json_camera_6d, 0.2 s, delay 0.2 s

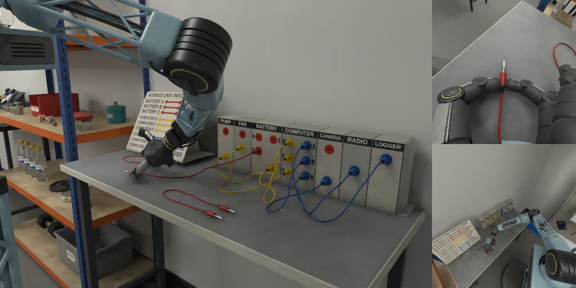R -290 100 1241, -71 55 44, 24 -40 88, 6, tips 0 -17 159, 30 108 170, 0 12 161, -30 106 171. Base. Camera 412, -1 -97 -24
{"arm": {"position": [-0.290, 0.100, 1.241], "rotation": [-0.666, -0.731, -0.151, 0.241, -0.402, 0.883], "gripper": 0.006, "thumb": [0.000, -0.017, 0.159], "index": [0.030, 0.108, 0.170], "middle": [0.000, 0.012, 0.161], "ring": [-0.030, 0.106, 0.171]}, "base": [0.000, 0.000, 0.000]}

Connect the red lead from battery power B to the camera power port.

{"arm": {"position": [-0.281, 0.079, 1.234], "rotation": [-0.665, -0.732, -0.149, 0.244, -0.401, 0.883], "gripper": 0.000, "thumb": [0.000, -0.004, 0.151], "index": [0.030, 0.096, 0.176], "middle": [0.000, -0.009, 0.148], "ring": [-0.030, 0.104, 0.173]}, "base": [0.000, 0.000, 0.000]}
